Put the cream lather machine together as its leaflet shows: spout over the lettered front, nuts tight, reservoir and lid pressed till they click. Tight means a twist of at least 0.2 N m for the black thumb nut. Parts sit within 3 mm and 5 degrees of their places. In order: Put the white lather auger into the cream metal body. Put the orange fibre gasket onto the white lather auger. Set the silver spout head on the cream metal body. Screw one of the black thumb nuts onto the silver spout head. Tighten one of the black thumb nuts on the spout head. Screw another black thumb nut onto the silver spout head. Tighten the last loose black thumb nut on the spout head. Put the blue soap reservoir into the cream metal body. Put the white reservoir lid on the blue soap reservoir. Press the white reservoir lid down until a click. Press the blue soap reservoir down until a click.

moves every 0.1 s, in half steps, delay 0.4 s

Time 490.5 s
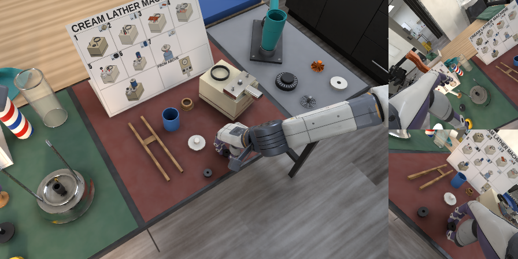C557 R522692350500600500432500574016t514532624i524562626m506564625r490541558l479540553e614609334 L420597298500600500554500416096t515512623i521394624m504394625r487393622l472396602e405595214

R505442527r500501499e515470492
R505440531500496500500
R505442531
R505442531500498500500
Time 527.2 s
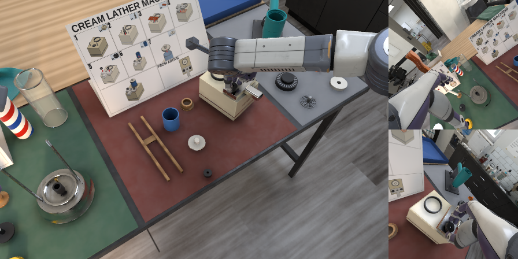C557 R526663391500600500556500583026t515526624i523567625m506567625r490542564l479539558e585590339 L420597298500600500554500416096t515512623i521394624m504394625r487393622l472396602e405595214

R501500498500464500500
R500500500500464500500
R500500500500464500500
R500500500500462500500
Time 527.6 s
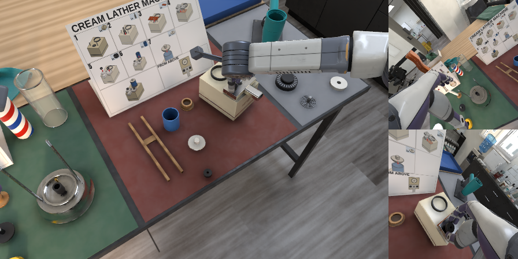C557 R526663391500600500530500596026t515526624i523567625m506567625r490541565l479539559e592589338 L420597298500600500554500416096t515512623i521394624m504394625r487393622l472396602e405595214

R500500500499462502500
R500500500499462502500e530500492
R501500498500464500500
R500500500500464500500
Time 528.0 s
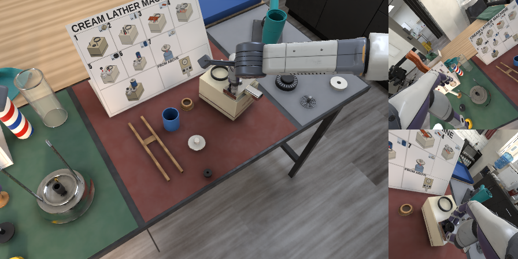C557 R526663391501600500506500600026t515526624i523567625m506567625r490540566l479539559e599590337 L420597298500600500554500416096t515512623i521394624m504394625r487393622l472396602e405595214

R502500501500464500500
R502500501500462500500
R502500501499462502500
R502500501499462502500
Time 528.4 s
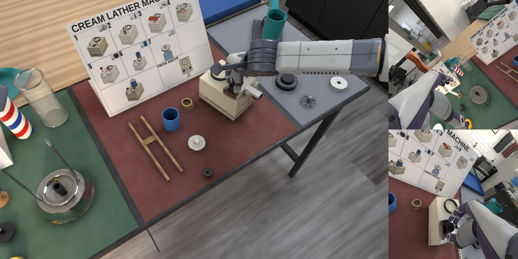C557 R526663391501600500474500597026t515526624i523567625m506567625r490540566l479539559e606590336 L420596298500600500554500416096t515512623i521394624m504394625r487393622l472396602e405595214

R500500500500464500500e513500495
R500500500500464500500
R500500500500464500500
R502500501500462500500
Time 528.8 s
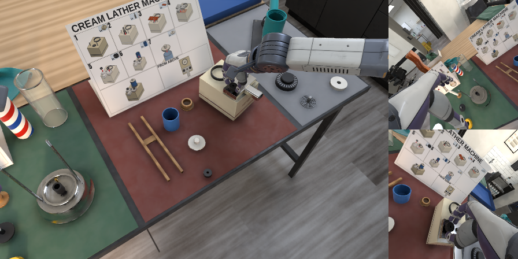C557 R527663391500600500451500587026t515526624i523567625m506567625r490540566l479539559e611592335 L420597298500600500554500416096t515512623i521394624m504394625r487393622l472396602e405595214

R502500501500462500500
R502500501500462500500
R500500500500462500500
R499500502499462502500
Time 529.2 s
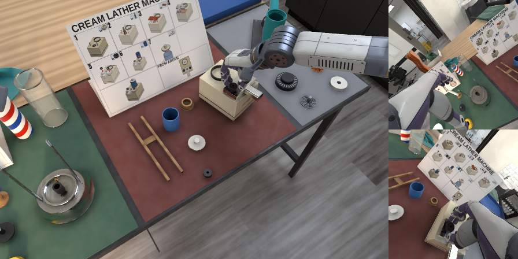C557 R527663391501600500426501568026t515526624i523567625m506567625r490540566l479539559e613593334 L420597298500600500554500416096t515512623i521394624m504394625r487393622l472396602e405595214

R499500502500462500500
R502502501500462500500
R502502501500462500500
R500500500500462500500
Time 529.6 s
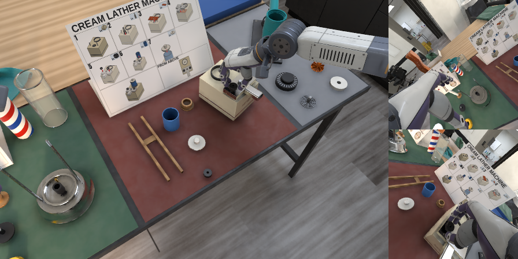C557 R527663391500600500410500544026t515526624i523567625m506567625r490540566l479539559e613597334 L420597298500600500554500416096t515512623i521394624m504394625r487393622l472396602e405595214

R500500500500462500500e476508509 Le500502500
R500500500500462500500
R500500500500462500500
R500500500500464500500
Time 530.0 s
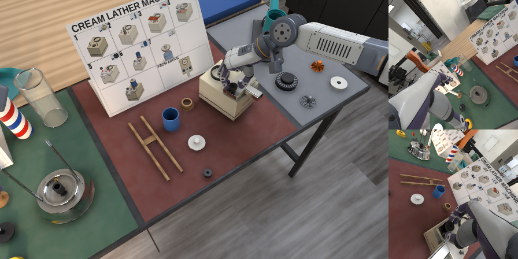C557 R527663391500600500402500517026t515526624i523567625m506567625r490540566l479539559e611602335 L420596298500600500554500416096t515512623i521394624m504394625r487393622l472396602e405595214

R499500502500464500500
R500504500500462500500
R500506500500464500500
R500506500500468500500
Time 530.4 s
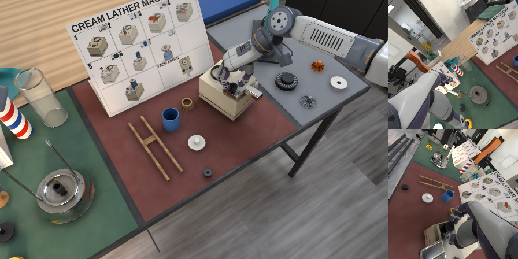C557 R527663391500600500400500492026t515526624i523567625m506567625r490540566l479539559e605604337 L420597298500600500554500416096t515512623i521394624m504394625r487393622l472396602e405595214

R500506500500474500500
R499504502500484500500
hold
hold
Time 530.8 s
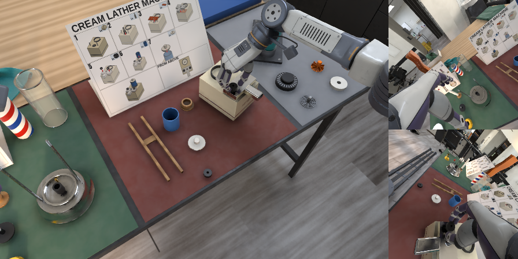C557 R527664391500600500407500463026t515526624i523567625m506567625r490540566l479539559e597607339 L420597298500600500554500416096t515512623i521394624m504394625r487393622l472396602e405595214

hold
Rt500505500i500495500m500495500
hold
Rt500505500i500495500m500495500
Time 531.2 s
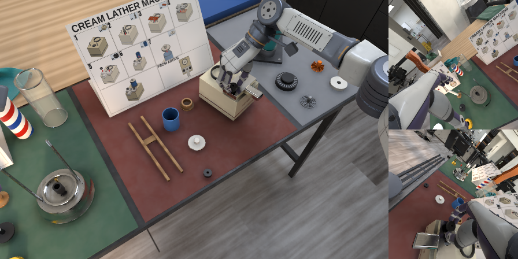C557 R527664392499600500412499453026t515526624i523567625m506567625r490540566l479539559e591608340 L420597298500600500554500416096t515512623i521394624m504394625r487393622l472396602e405595214

Rt501500500i500499500m500499500
Rt501505499i500497499m500498499
Rt501509497i499495498m500496498r500500497l501501498
Rt501512497i499494498m500495498
Rr500500497l501500497
Ri499493498m499494498r500500497l500500498
Rl500500498
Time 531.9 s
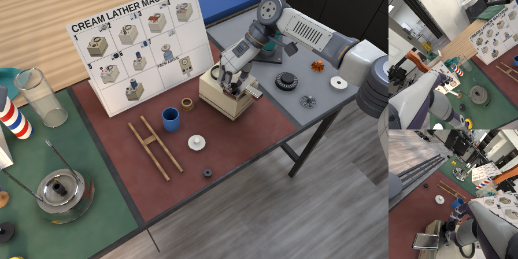C557 R527664391500600500411500453020t515529625i524564626m506564626r490540566l479539559e591608340 L420597298500600500554500416096t515512623i521394624m504394625r487393622l472396602e405595214

Rr500500497l500500498
Rm500494498r500500497l500501498
hold
R500500500501506498500r500501497l500501498
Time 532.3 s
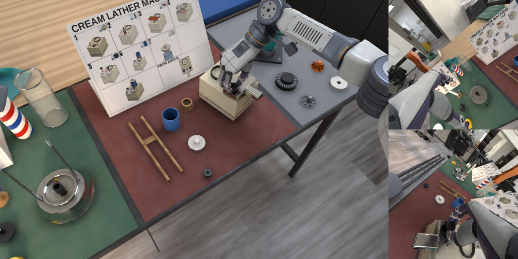C557 R527665392500600500411500453017t515531624i524564625m506564625r490540562l479539556e591608340 L420597298500600500554500416096t515512623i521394624m504394625r487393622l472396602e405595214

R500500500501516498500e524490496
R502500501500526500500
R502500501499534502500r499501499l500501498
R502500501499536502500
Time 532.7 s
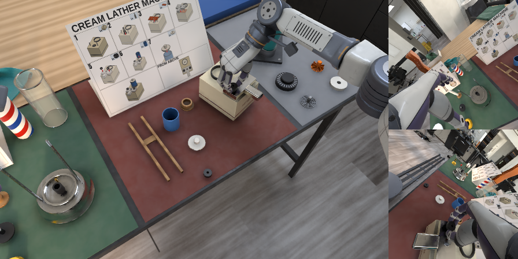C557 R527665392500600500411500454017t515531624i524564625m506563625r490540559l479540554e591608340 L420597298500600500554500416096t515512623i521394624m504394625r487393622l472396602e405595214

R501500498500536500500
R501500498500538500500r500502499
R500500500500538500500e536484490
R500500500500536500500
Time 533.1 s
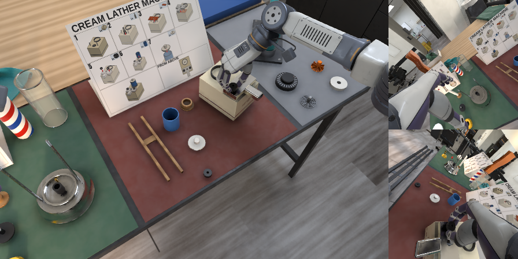C557 R527665391500600500404500473017t515531624i524563625m506563625r490541556l478541552e598607339 L420597298500600500554500416096t515512623i521394624m504394625r487393622l472396602e406595214

R501500498502536501500
R501500498500538500500
R500500500500536500500
R500500500500536500500e514476493
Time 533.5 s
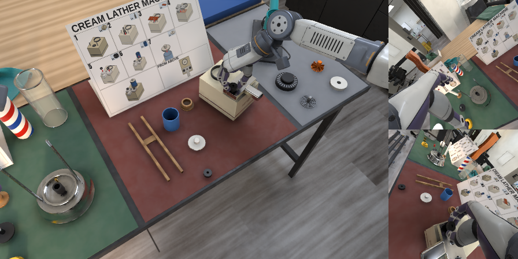C557 R527665391500600500400500501017t514531624i524563625m506563625r490543556l478542551e606605337 L420596298500600500554500416096t515512623i521394624m504394625r487393622l472396602e405595214

R500500500500538500500
R500500500500538500500
R500500500500536500500
R500500500500536500500
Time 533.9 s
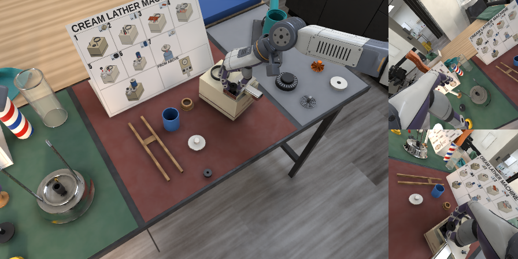C557 R527665391500600500404500528017t514531624i524563625m506563625r490543556l478542551e611602335 L420597298500600500554500416096t515512623i521394624m504394625r487393622l472396602e405595214

R500500500500536500500
R500500500500538500500e491476500
R498500499500538500500
R498500499500538500500
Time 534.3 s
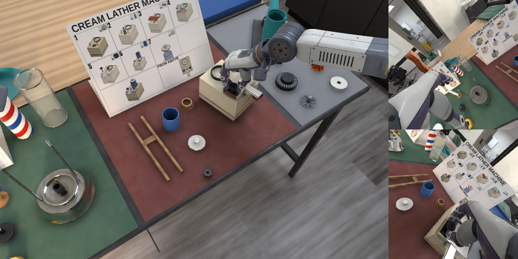C557 R527665391500600500414500551017t514531624i524563625m506563625r490543556l478542551e613596334 L420597298500600500554500416096t515512623i521394624m504394625r487393622l472396602e405595214

R498500499500538500500t503512497e491502505
R498500499500536500500
R498500499500536500500
R497500501500538500500
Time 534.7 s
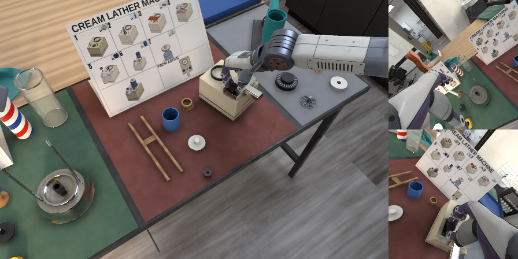C557 R527665391500600500434500575017t514531624i524563625m506563625r490543556l478542551e612592334 L420597298500600500554500416096t515512623i521394624m504394625r487393622l472396602e405595214

R499500502500538500500
R500500500500536500500
R500500500500536500500
R499500502500538500500
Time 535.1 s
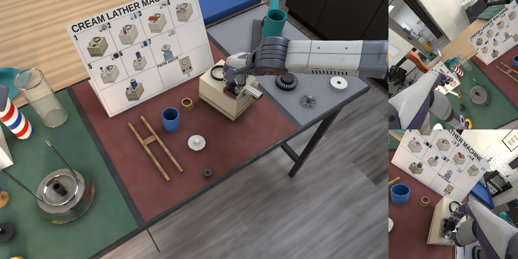C557 R527665391500600500457500590017t515531624i524563625m506563625r490543556l478542551e610592335 L420596298500600500554500416096t515512623i521394624m504394625r487393622l472396602e405595214

R497500501500538500500
R498500499500538500500
R500500500498536499500e466492506
R499500502498536499500
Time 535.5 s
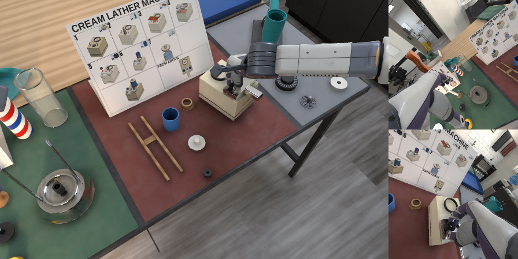C557 R527665391500600500483500599017t515530625i524563625m506562625r490543556l478542551e606592336 L420597298500600500554500416096t515512623i521394624m504394625r487393622l472396602e405595214

R497500501500536500500
R497502501500536500500
R499502502500538500500
R499500502498538499500
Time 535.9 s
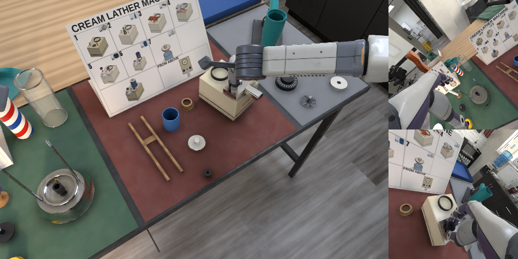C557 R527665391500600500508500600017t515530625i524563625m506562625r490543556l478542551e600591337 L420597298500600500554500416096t515512623i521394624m504394625r487393622l472396602e405595214

R499500502498538499500e461498503
R499502502500536500500
R499502502501536498500
R498502504500536500500
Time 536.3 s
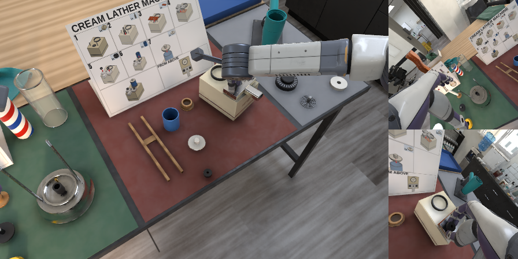C557 R526665391499600500535500594017t515530625i524563625m506562625r490543556l478542551e593591339 L420596298500600500554500416096t515512623i521394624m504394625r487393622l472396602e405595214

R498502504500536500500
R499502502498538499500i499496499m500496498
R499502502498538499500
R499502502500538500500e463506498
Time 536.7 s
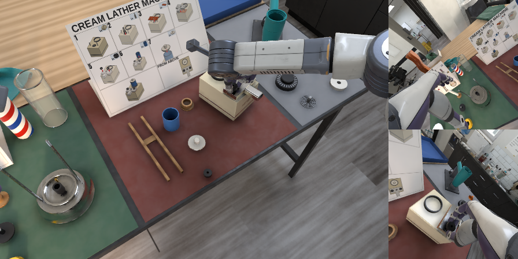C557 R526665391500600500562500579017t515530625i524563625m506562625r490543556l478542551e585592339 L420596298500600500554500416096t515512623i521394624m504394625r487393622l472396602e405595214

R499502502500536500500
R499502502500536500500e461502497
R501502503500536500500
R501502503500536500500
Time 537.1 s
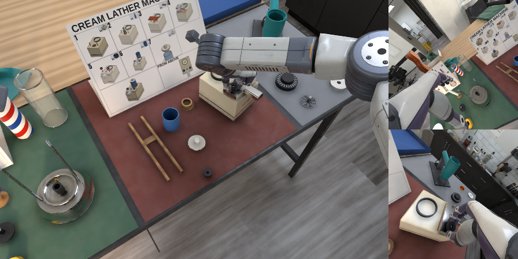C557 R526665391500600500581500558017t514530625i524563625m506563625r490543556l478542551e578594339 L420597298500600500554500416096t515512623i521394624m504394625r487393622l472396602e405595214

R499502502497532501500
R499502502497522501500
hold
hold
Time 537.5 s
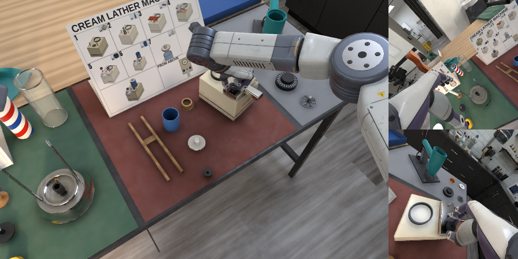C557 R526665391500600501594500534018t514530625i524563625m506563625r490543556l478542551e570595339 L420596298500600500554500416096t515512623i521394624m504394625r487393622l472396602e405595214

hold
R501500503t502506498i500497499m500497499
Rt500499500i500499500m500499500
Rt500498500i500502500m500502500
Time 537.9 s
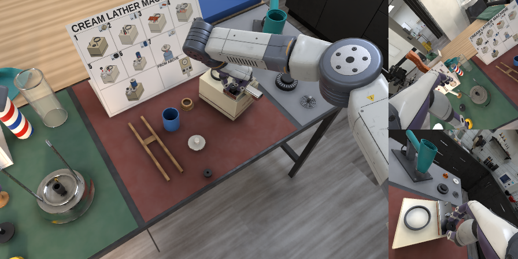C557 R526665391500600500598500522017t514531625i524563625m506563625r490543556l478542551e566597338 L420597298500600500554500416096t515512623i521394624m504394625r487393622l472396602e405595214

R501498503500498500500t500496500i500505500m500505500
R500496500500490500500m500504500
R500496500500478500500i500502500m500502500
R502496501500470500500t501499500r500499502l500499501
R501494498500466500500t501500500r500498506l501498505
R501496498500464500500r500498504l500499504e530478501
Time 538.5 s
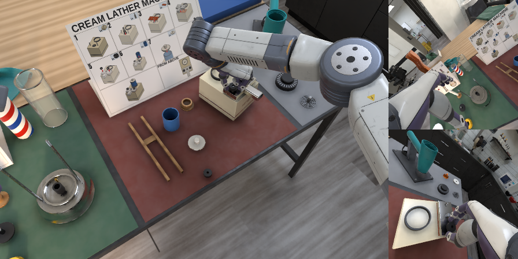C557 R526664391500600500597500522023t514528625i524565625m506565625r490543556l478542551e566597338 L420597298500600500554500416096t515512623i521394624m504394625r487393622l472396602e405595214

R500498500500462500500r500498507l501499506
R500500500500462500500
R500500500500464500500r500499505l501499504
R501500498500464500500r500500502l500500502
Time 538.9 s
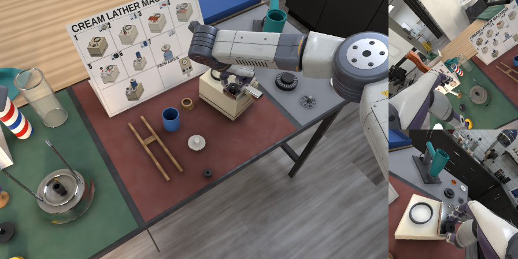C557 R526663391500600500591500542027t515526625i524567625m506567625r490542558l478540552e572594339 L420597298500600500554500416096t515512623i521394624m504394625r487393622l472396602e405595214

R501500498500464500500l500500501
R500500500500464500500
R500500500500464500500e532490498
R500500500499464502500
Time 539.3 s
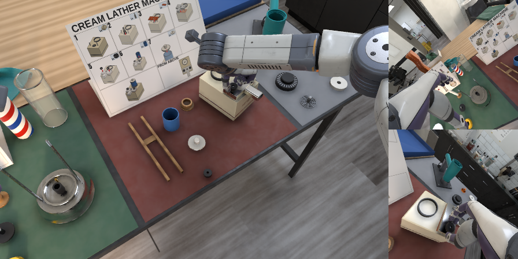C557 R526663391500600500573500568026t515526625i524567625m506567625r490540565l479539559e578591339 L420597298500600500554500416096t515512623i521394624m504394625r487393622l472396602e405595214

R500500500499464502500
R502500501500462500500
R502500501502462501500
R500500500502464501500e534496494
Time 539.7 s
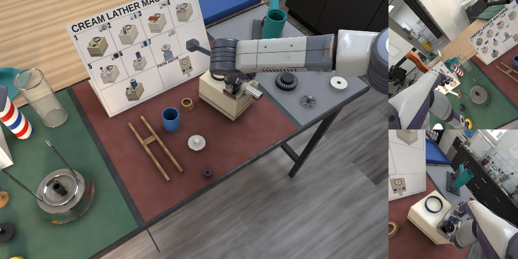C557 R526663391501600500552500585026t515526625i524567625m506567625r490540566l479539559e585590339 L420596298500600500554500416096t515512623i521394624m504394625r487393622l472396602e405595214

R498500499500464500500
R500500500500464500500
R502500501499464502500
R502500501499464502500
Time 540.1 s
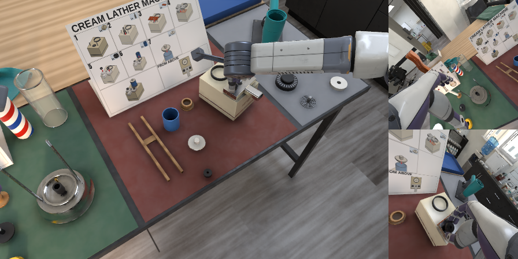C557 R526663391500600500526500597026t515526625i524567625m506567625r490540566l479539559e593589338 L420597298500600500554500416096t515512623i521394624m504394625r487393622l472396602e405595214

R502500501500464500500e528500493
R501500498500464500500
R501500498500464500500
R500500500499462502500
